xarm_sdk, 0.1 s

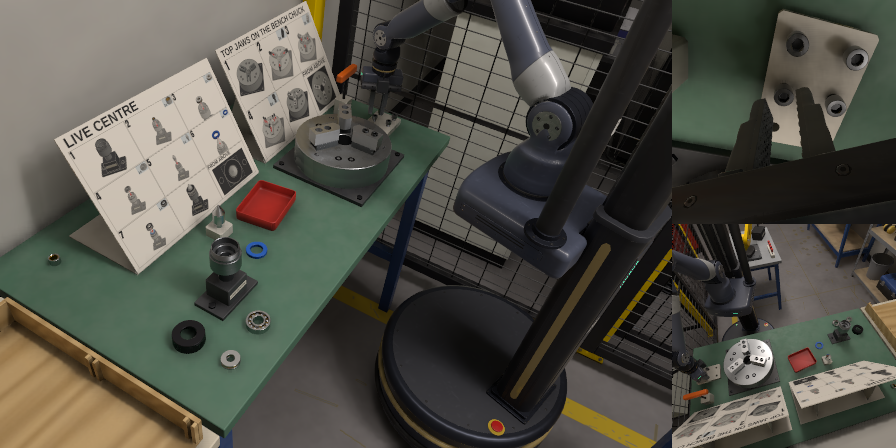R 557 3 55, 0 0 -100, -69 -73 0, 22. Base. Camera -291 1123 863, 47 -57 -67, -70 -71 11
arm.set_servo_cartesian([557.4, 3.0, 54.6, 179.9, 0.1, -43.3])
arm.set_gripper_position(168)
base.move(0.0, 0.0, 0.0)

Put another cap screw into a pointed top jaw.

arm.set_servo_cartesian([557.8, 2.5, 47.4, 179.9, 0.1, -43.8])
base.move(0.1, -0.1, 0.0)
